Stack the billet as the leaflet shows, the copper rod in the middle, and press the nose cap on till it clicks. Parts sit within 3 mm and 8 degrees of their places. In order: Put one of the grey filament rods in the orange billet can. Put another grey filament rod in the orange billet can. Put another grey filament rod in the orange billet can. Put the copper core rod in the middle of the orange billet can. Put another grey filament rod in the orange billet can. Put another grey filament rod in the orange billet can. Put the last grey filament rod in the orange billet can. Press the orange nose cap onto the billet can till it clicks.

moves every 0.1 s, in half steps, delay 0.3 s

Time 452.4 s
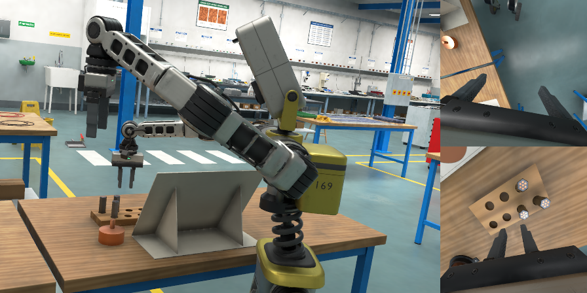C509 R425625690501600500403501474030e496561695 L438543519500600500505500400110e496521491

R500502500
hold
hold
hold
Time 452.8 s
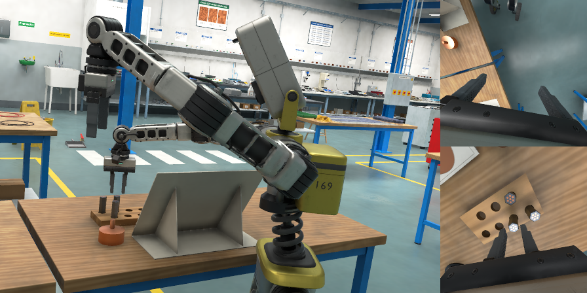C509 R421628685501600500403501475030e492562691 L438543519500600500505500400110e496521491

hold
R501500502
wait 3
R500510500500502500500
R497520499
R497522499
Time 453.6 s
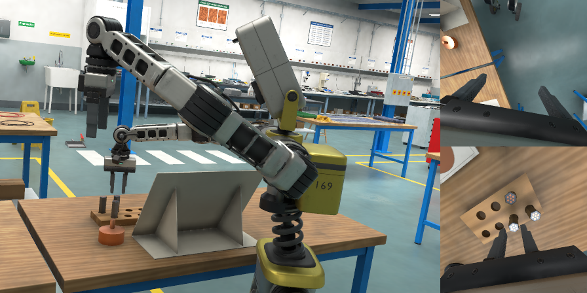C509 R421628685500600500403500475030e492562691 L438543519500600500505500400110e496521491

R500520500
hold
hold
R499500498
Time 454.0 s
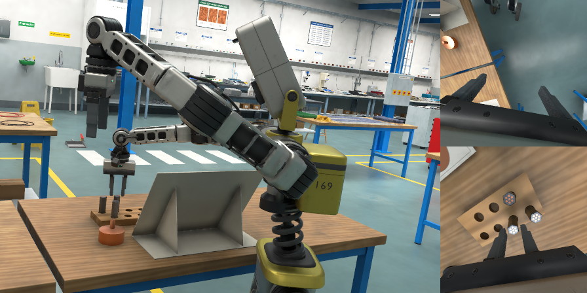C509 R421631685500600500403500476030e492564690 L438543519500600500505500400110e496521491

hold
R500500500
hold
R500500500500500500470
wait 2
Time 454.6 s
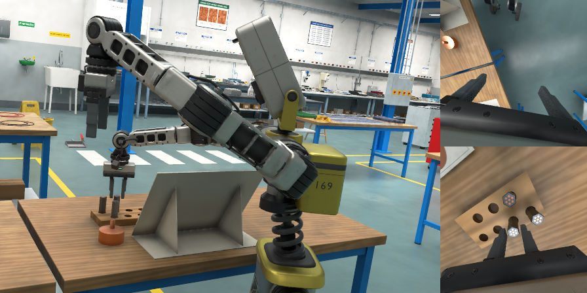C509 R421633685500600500403500475030e492564690 L438543519500600500505500400110e496521491

hold
R500486500
R500464500
R505438509
R518418523500498500500
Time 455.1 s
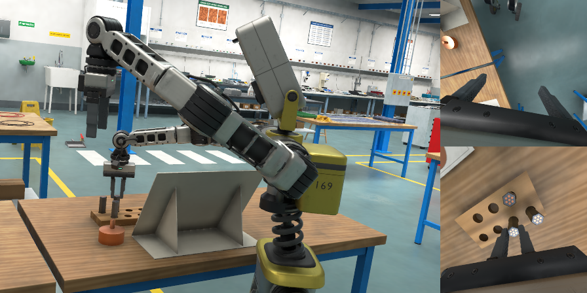C509 R421633685500600500403500475022e492564690 L438543519500600500505500400110e496521491

R536422545500496500500
R555446564498492501500
R567470577498490501500
R571480582500490500500
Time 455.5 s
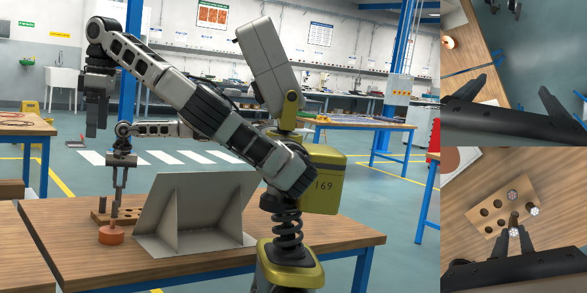C509 R423621687500600500403500475022e494560693 L437544519500600500505500400110e496521491

R572484584500488500500
R572484586499486498500
R572484586501486497500
R570484584502488499500
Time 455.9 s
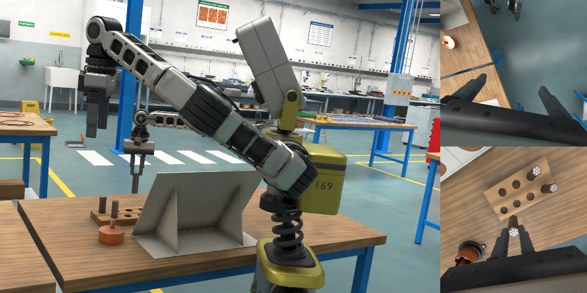C509 R436613703500600500405500468022e509557704 L438543519500600500505500400110e496521491

R569484582500488500500
R574484583500488500500
R575488581500488500500
R573492579500488500500
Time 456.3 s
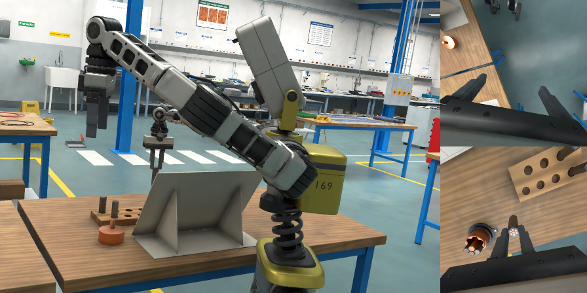C509 R452610722500600500409500459022e523556710 L438543519500600500505500400110e496521491

R566496573500490500500
R555502566
R540504552502498499500
R523502532
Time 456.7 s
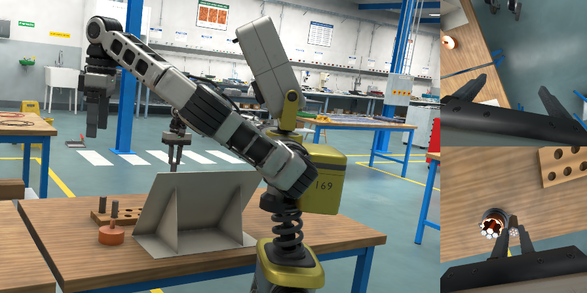C509 R468607740500600499413500450022e535555712 L438543519500600500505500400110e496521491

R511498515
R504498505
hold
hold
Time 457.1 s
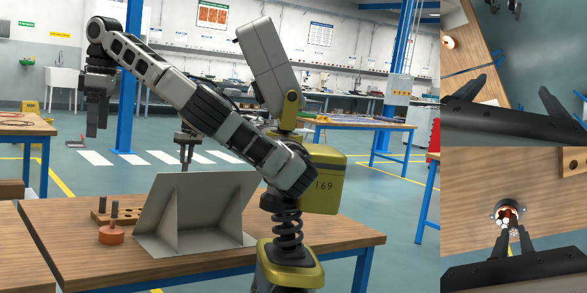C509 R477608752500600500415500448022e538555713 L438543519500600500505500400110e496521491

R500498500
hold
R500502500
R496512499500498500500
R496522499
R498532501
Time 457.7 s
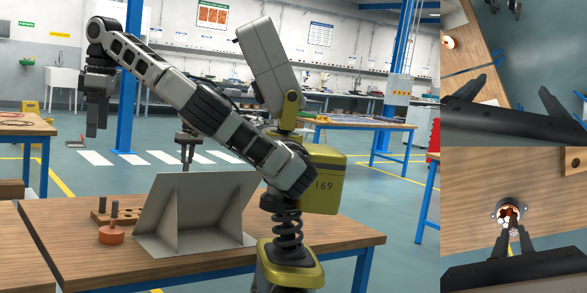C509 R478608753500600500414500448022e538555713 L438543519500600500505500400110e496521491

R500536500
R502536499
R500538500
R500546500
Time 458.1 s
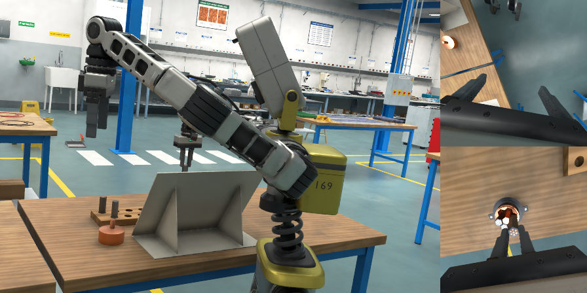C509 R477613753500600500415500447022e537556713 L438543519500600500505500400110e496521491

R499546498
R499534498
R499518498
R500506500500500500500
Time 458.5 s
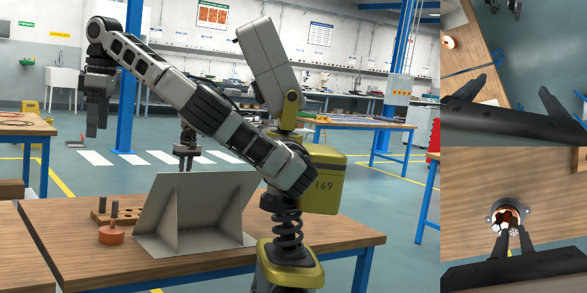C509 R477623753500600500415500447022e536557713 L438543519500600500505500400110e496521491

hold
hold
hold
hold
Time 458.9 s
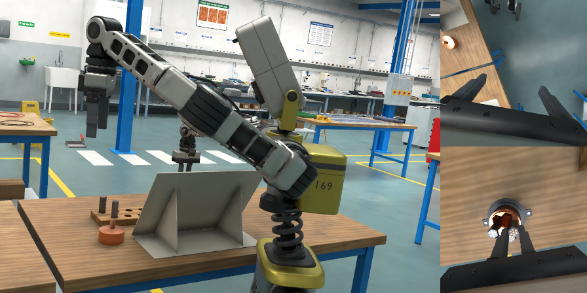C509 R477628753500600500415500447022e535557713 L438543519500600500505500400110e496521491

R499498498
hold
R499496498
hold
hold
R499498498
R499500498500500500514
R499500498500500500508
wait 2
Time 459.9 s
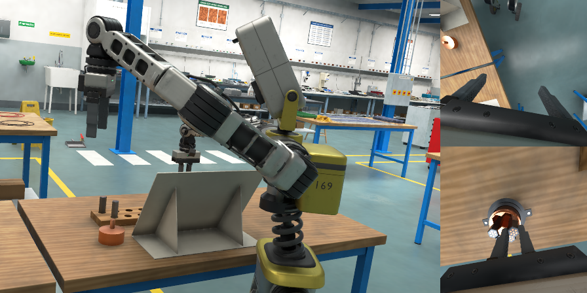C509 R477628753500600501415501448022e535557713 L438543519500600500505500400110e496521491

R503492501
R503476501
R491464486500502500500
R472460461500504500500
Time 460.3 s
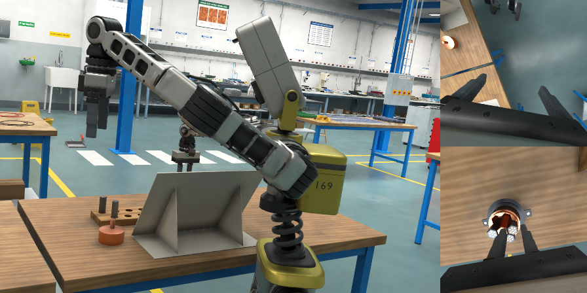C509 R477628752500600501415501447030e535557713 L438543519500600500505500400110e496521491

R457468439500506500500
R448486420500510500500
R444500413500512500500
R442504414498512501500
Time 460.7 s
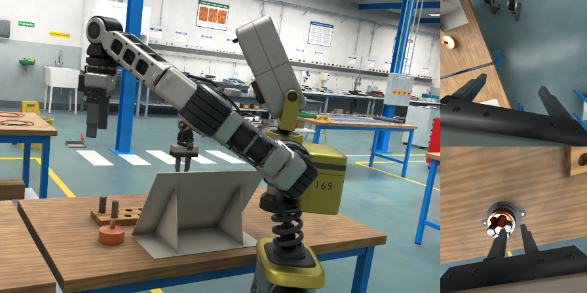C509 R473620747500600501414500449030e536556713 L438543519500600500505500400110e496521491

R443504416498514501500e463500495
R445506417500516500500e458498493
R445506417500516500500e454500490
R445508417498516501500e448502488
